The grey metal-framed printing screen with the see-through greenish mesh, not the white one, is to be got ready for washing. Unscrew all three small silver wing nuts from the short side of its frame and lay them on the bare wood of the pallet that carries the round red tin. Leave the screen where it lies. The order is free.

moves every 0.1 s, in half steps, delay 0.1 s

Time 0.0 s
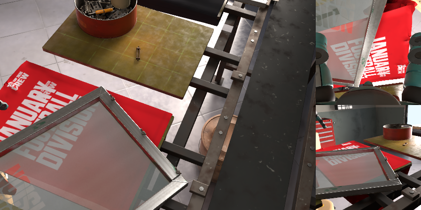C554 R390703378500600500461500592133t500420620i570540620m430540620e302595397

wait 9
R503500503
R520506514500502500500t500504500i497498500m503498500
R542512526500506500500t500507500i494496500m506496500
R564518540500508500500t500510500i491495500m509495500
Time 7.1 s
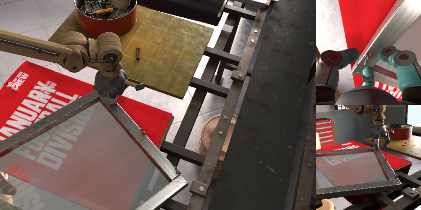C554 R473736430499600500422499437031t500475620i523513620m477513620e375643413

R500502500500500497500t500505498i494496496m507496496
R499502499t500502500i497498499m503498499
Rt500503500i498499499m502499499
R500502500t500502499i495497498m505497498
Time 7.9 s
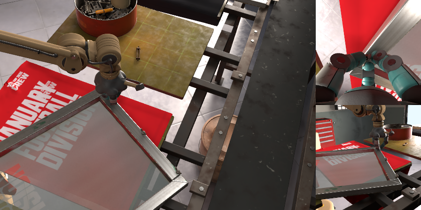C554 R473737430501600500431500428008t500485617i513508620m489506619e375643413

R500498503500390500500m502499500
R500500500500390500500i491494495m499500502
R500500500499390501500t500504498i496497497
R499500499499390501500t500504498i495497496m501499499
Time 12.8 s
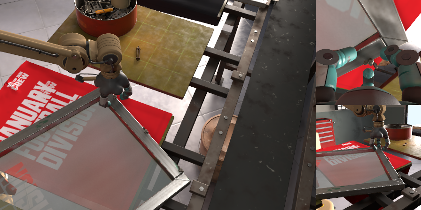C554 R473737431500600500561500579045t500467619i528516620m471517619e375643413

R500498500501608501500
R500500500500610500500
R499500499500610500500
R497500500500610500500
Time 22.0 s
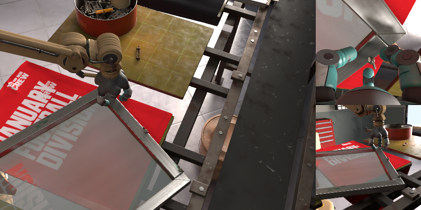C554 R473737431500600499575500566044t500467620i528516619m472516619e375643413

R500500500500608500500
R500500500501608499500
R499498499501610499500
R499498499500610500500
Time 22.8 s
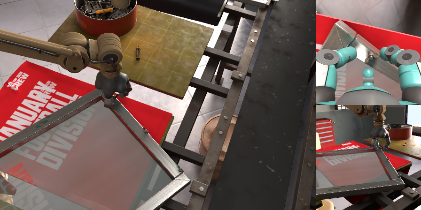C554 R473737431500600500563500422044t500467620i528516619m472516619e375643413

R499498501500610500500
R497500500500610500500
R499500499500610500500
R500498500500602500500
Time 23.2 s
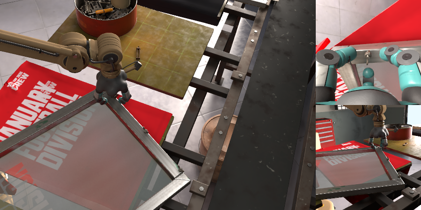C554 R473737431500600500487500401044t500467620i528516619m472516619e376644413

R500498500501564499500
hold
R499500499500504500500
hold
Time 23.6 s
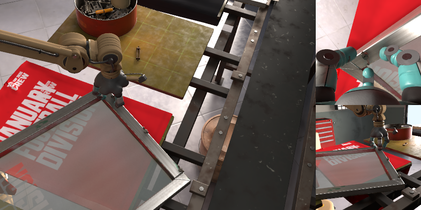C554 R473737431500600500451500413044t500467620i528516619m472516619e375643413

hold
R499498501t500502500i499500500m501499500
R501498501500502500500t500505500i496498500m504498500
R503498503500504500500t500509500i493496500m507496500
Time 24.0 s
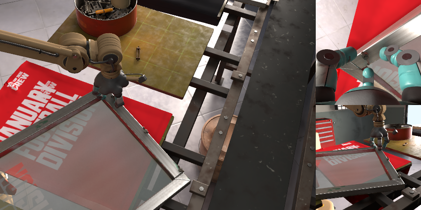C554 R473737431500600500450500413042t500469620i527516619m473516620e376644413

R503500503500504500500t500511500i491495500m510494500
R501500501500504500500t500511500i489494503m511494503
R501500501500504500500t500506499i492496503m507496502
R501500501500504500500m506497501
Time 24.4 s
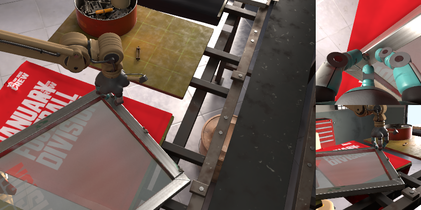C554 R474737431500600500447500415022t500480620i519511623m481511624e376644413

R501498501500504500500t500502499i494497499m505497498
R501498501500504500500t500504498i493496495m507496496
R501500501500500500500t500507496i490494492m510494493
R496500496500486500500t500506497i493496493m507496494
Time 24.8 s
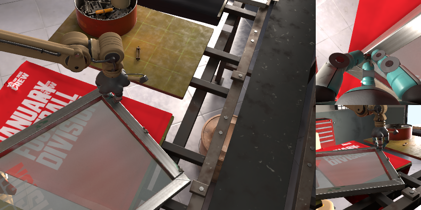C554 R474737432500600500445500416013t500481619i514508621m485509622e376645413

R490498490500466500500t500503498i497498496m505497496
R491496492500436500500t500502499i495497496m505497496
R494496494500408500500t500502499i494497496m506497496
R499496499500394500500t500503498i493496495m507496495
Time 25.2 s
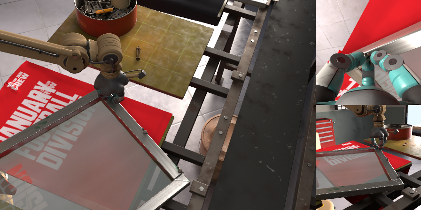C554 R473737431500600500486500401010t500484617i514508620m487507620e375643413

R500498500500392500500t500504498i491495494m508496495
R500498500500392500500
R499498501500392500500m508496495
R499498501500392500500t500501500i493496495m506497496
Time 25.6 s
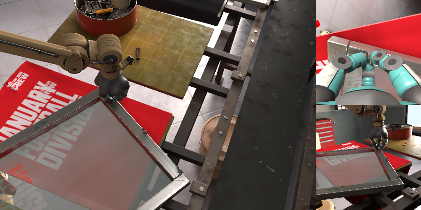C554 R473737430500600500561500421008t500487617i513508620m488507620e375643413

R499498501499390501500m506498496
R497498500499390501500t500500499i494497495m506498496
R497500500500392500500t500500499i495497496m505498496
R497498500500392500500t500499500i495498497m505499497
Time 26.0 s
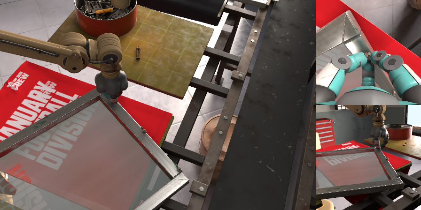C554 R473737431500600500599500488008t500486616i514508620m488507620e375643413

R499498499499392501500t500501500i492496495m506498496
R500498500499392501500t500502499i490495493m508498495
R500498500500392500500t500503498i491495493m508495494
R499498499500392500500i492495494
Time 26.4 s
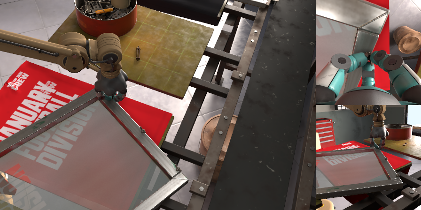C554 R473737431500600500578500562008t500486616i513508620m488507620e375643413

R497498497500392500500t500501499i493496495m507496495
R499498499500390500500t500501499
R500498497500390500500i492496494m507496495
R500498497497392500500t500502499
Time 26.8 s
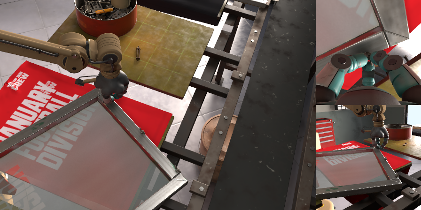C554 R473737431500600500510500600007t500487616i513508619m488507619e375643413

R499498499499392499500
R497498500500392500500
R499498499500392500500
R500498497500392500500t500501499
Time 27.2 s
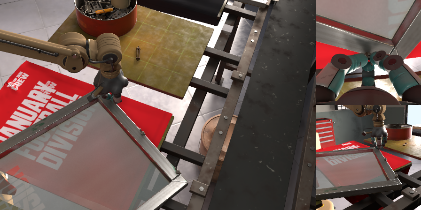C554 R473737431500600500436500577006t500487616i512507619m488507619e375643413

R500500497500392500500i495497496m506497496
R501502499500392500500t500498501i498499499m503498498
R500502500500398500500t500499501i497499499m504498498
R500502500501434499500i496498498m505497497
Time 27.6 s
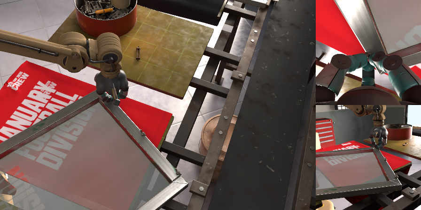C554 R473736430499600499400499510005t500487616i511506618m489506619e375643413

Rt500501499m506497496
Rt500502499i495497497
hold
Rt500501500
R503504500t500496501i501500499m500500498
Rt500487503i511506502m490506501
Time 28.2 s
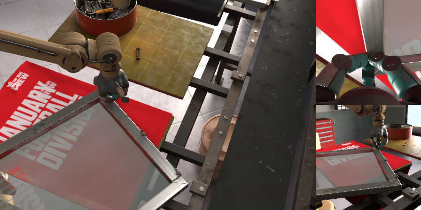C554 R473736430500600500400500499003t500487616i510506618m490506619e375643413

R504506501t500484503i517510502m483510502
Rt500483503i518511502m480512503
R501504501i517510501m487507500
R500500500500508500500i508505501m493504500
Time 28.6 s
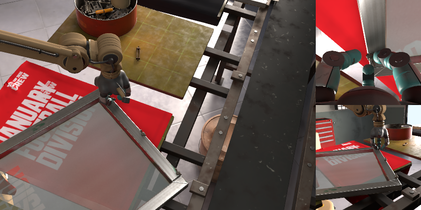C554 R474737431500600500400500499035t500471619i524514619m475514620e376644413

R500500500500544500500i503502500
R500500500500586500500
R499500499500606500500
R499498499500608500500
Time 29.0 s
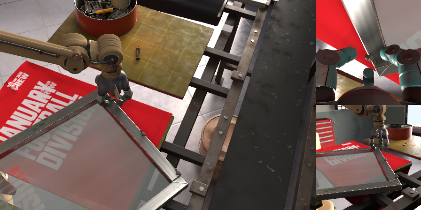C554 R474737431500600500408500540045t500467620i529517619m472516620e376644413

R500498500500610500500
R499498501500610500500
R499500501500610500500
R500500500500610500500
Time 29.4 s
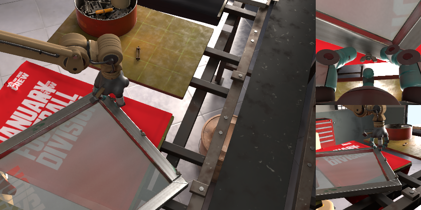C554 R474737431500600500456500590045t500467620i529517619m471516620e376644413

R500500500500610500500
R500498500500610500500
R499498499500608500500
R499498499500608500500
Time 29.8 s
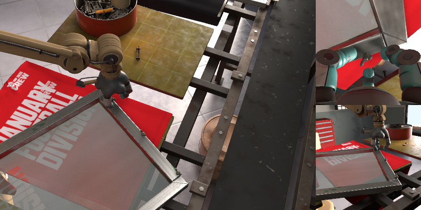C554 R474737431500600500534500594045t500467620i529517619m471516620e376644413

R500500500500610500500
R500500500500610500500
R500500500500608500500
R499498499501608499500
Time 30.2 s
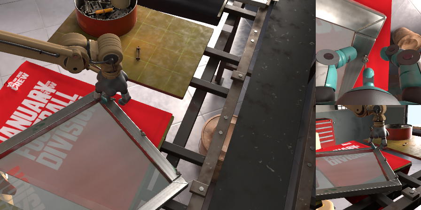C554 R474737431500600499595500531045t500467620i529517619m471516620e376644413

R499498499501610499500
R499498499500610500500
R500500500500610500500
R500500500500610500500
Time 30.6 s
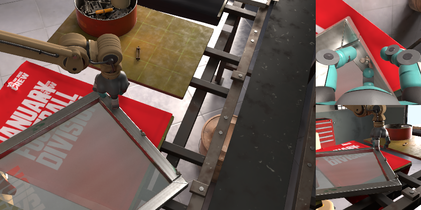C554 R473737430500600500588500453045t500467620i529517619m471516620e376644413

R500500500500610500500
R500498500500610500500
R499498501500608500500
R497498500500608500500
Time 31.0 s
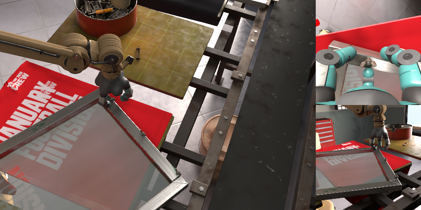C554 R474737431500600500527500404045t500467620i529517619m471516620e376644413

R499500499499610499500
R500500500499602499500
R500500500501564499500
R500498500501524499500
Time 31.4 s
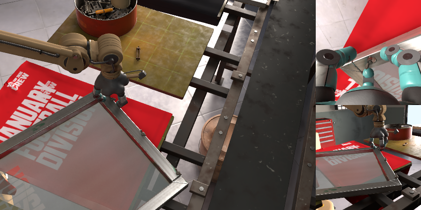C554 R474737431500600500455500411045t500467620i529517619m471516620e376644413

R499498499500504500500
hold
Rt500502500m502499500
Rt500506500i496498501m505497500
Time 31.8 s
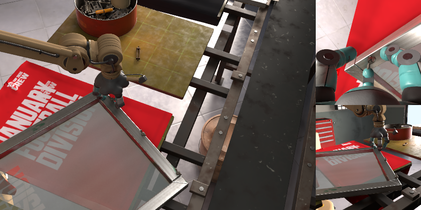C554 R474737431500600500451500413045t500467620i529517619m472516620e376644413

R499498499t500509500i493496501m508495500
R497498497t500511499i491495500m510494500
Rt500508500i489494502m510494503
Rt500506500i493496501m506496501
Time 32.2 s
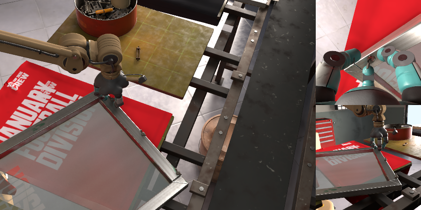C554 R473737430500600500451500413027t500477620i522513621m479512622e375643413

R499498499500498500500t500504500i494496502m506497501
R497498497t500501499i494496500m504497498
Rt500502498i493496495m508496496
R499500499t500504497i490494492m511494493
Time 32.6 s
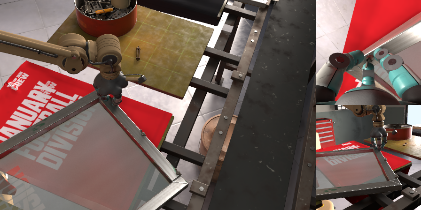C554 R473737430500600500452500413019t500481619i518510624m483510623e375643412

R500498500500498500500t500506496i488493489m512493491
R500498503500484500500m511494492
R502498507500466500500t500504498i494496496m508496495
R502498507500436500500i497498498m504498498
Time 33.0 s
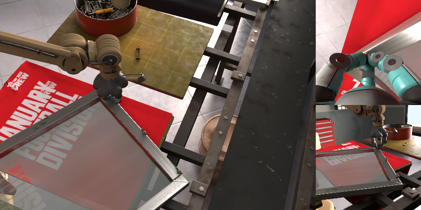C554 R473737430500600500459500409004t500485616i510506616m491505618e375643412

R501498504500408500500t500501500i499499500m500499500
R499500501500396500500t500499501i501500502m498501502
R499500501500394500500
R499500501499392501500
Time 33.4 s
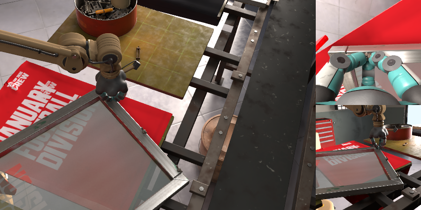C554 R473737430500600500532500405006t500484617i511507619m490506620e375643413

R499500501499392501500i499499500
R499502501501394501500i498498500m501499500
R499502501501394501500i498499499m502499499
R499502499500392500500
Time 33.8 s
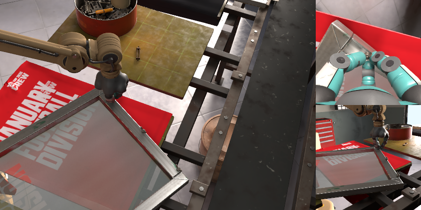C554 R473737431500600500590500455007t500484618i511507620m489506620e375643413

R499502499500392500500i498499499m502499499
R499500499500394500500
R499500499499394501500
R499502499499394501500
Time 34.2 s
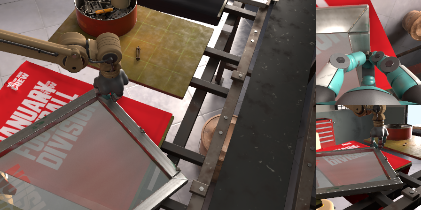C554 R473736431500600500595500532006t500484618i512507620m491505620e375643413

R500502497500394500500t500503499i496497498m503498498
R499502496500394500500
R499502496500392500500
R500502497500394500500t500500501i499499500m498501501
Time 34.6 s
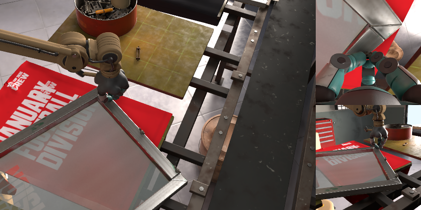C554 R473736431500600500554500584004t500485618i511506620m492505619e375643413

R500502497500394500500t500498501i502501501m496502502
R500502497499394501500t500499501
R500502497499394501500i501500500m498501501
R500502497500394500500t500501500i498499499m501500500
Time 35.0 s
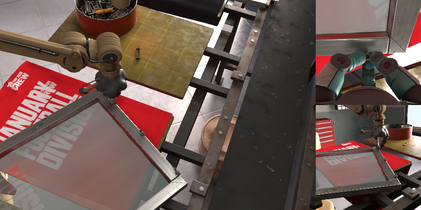C554 R473736431499600500469500595008t500484619i512507621m489506621e375643413

R500502497501392499500t500502499i497498499m502499499
R500502497500392500500
R501502499500394500500t500501500i498499499
R501504499500394500500i499499499m499500500
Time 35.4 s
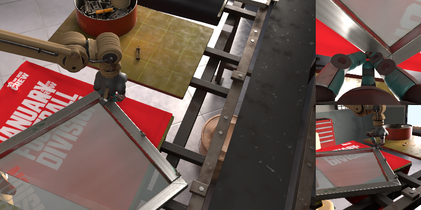C554 R473736431499600500411500546006t500484619i511506621m490506620e375643413

R501504499500400500500t500499501i502501501m498501502
R503502500500436500500
hold
R501504501501496499500
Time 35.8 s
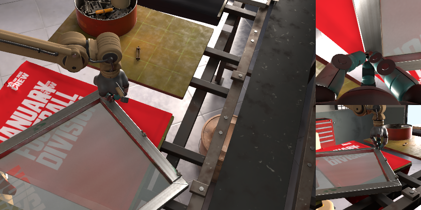C554 R473736430499600499400499499008t500483619i512507621m488507621e375643413

R500504500
hold
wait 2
R503504500
R503506500t500499500
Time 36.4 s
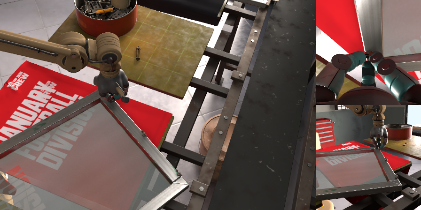C554 R473736430500600500400500499008t500483620i512507621m489506621e375643413

Rt500498500
R503506500i502501501m498501501
R503506500500510500500t500496500i504502499m497502501
R503506500500546500500t500492500i511507497m489506500
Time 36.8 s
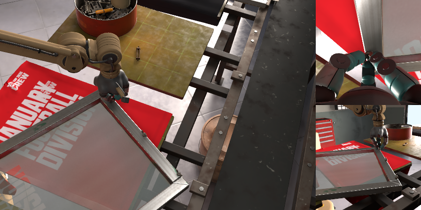C554 R473736430500600500400500501010t500481619i513507622m489506621e375643413

R503504500500586500500t500490500i516509494m488507499
R501502501500606500500t500489500i522513493m485508499
R500498500500610500500t500491500i514508499m486508498
R499498499500612500500i506503503m490506500
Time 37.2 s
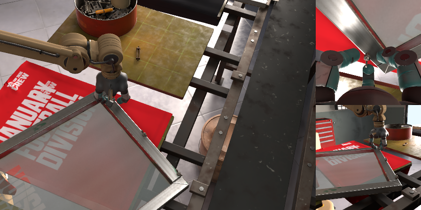C554 R473737431500600500424500565039t500470619i529517616m478513620e376644413

R499500499500610500500
R500500500500610500500
R500498500500610500500i498499501
R500498500500608500500
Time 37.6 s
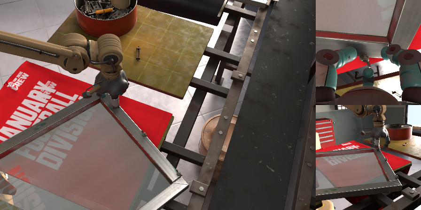C554 R474737430500600500495500600045t500467619i530517619m472516620e376644413

R497500500500608500500
R499500501500610500500
R500498500500610500500
R500498500500610500500
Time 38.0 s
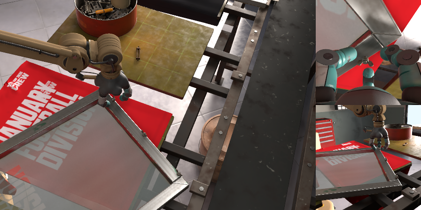C554 R473737431500600500568500573045t500467619i529517620m472516620e376644413

R499500499500610500500
R499500499500610500500
R500500500500610500500
R500498500500608500500
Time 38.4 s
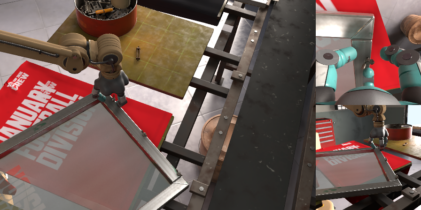C554 R473737430500600500600500501045t500467619i529517620m472516620e376644413

R500498500500608500500
R499498499500610500500
R499500499500610500500
R500500500500610500500
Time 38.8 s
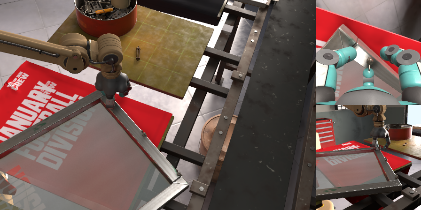C554 R473737430499600500570500429045t500467619i529517620m472516620e376644413

R500500500500610500500
R500498500499608499500
R499498499499608499500
R497498500500610500500
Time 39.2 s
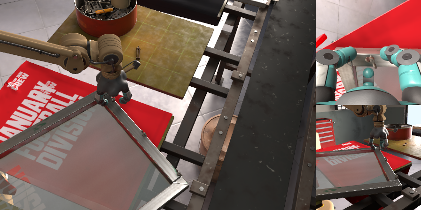C554 R473737430500600500497500400045t500467619i529517620m472516620e376644413

R500500500500604500500
R500500500500564500500
R500500500500524500500
hold
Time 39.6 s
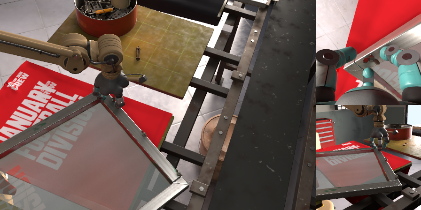C554 R473737430499600500450500413045t500467619i529517620m472516620e376644413

hold
R499498499500502500500t500501500i498499500m502499500
R499498499501506499500t500505500i495497500m505497500
R499498499500508497500t500508500i493496500m508495500
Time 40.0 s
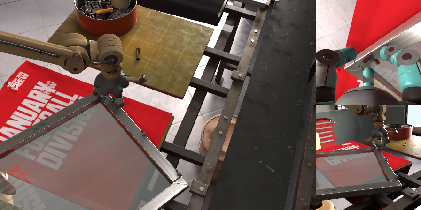C554 R473737430499600500449500414044t500467619i528516620m472516620e376644413

R500498497499510499500t500511500i491495500m510494500
R500498497500510500500t500511500i489494503m510494503
R500498497500508500500t500505500i494496501m506496501
R500498497500508500500t500505500i494496501m506497501
